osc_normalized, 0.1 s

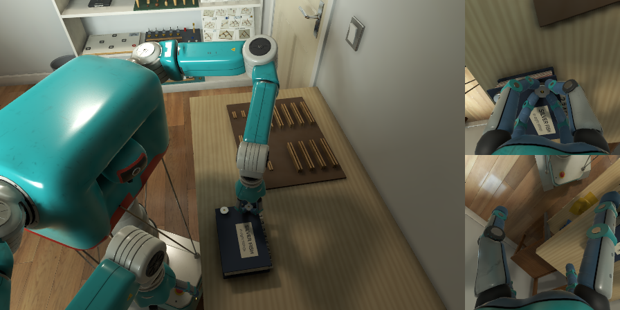R 321 -240 900, -1 -2 -100, 88 48 -2, 126, tips 0 -72 123, 95 0 110, 0 72 123, -95 0 110. L 417 85 820, 0 0 -100, 52 85 0, 18, tips 0 14 123, 15 0 122, 0 -17 123, -17 0 123. Base. Camera 526 -369 1549, -22 64 -74, 94 33 0

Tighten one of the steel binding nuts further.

[0.000, 0.000, 0.000, 0.000, 0.000, 0.000, -1.00, 0.000, 0.000, 0.000, 0.000, 0.000, 0.000, 0.000, 0.000, 0.000, 0.000, 0.000, 0.000, 0.000, 0.000, 0.000, -0.006, -0.007, -0.291, 0.95, 0.000, 0.000, 0.000, 0.000, 0.000, 0.006, -0.006, 0.000, 0.000, 0.000, 0.000, 0.000, 0.000, 0.000, 0.000]
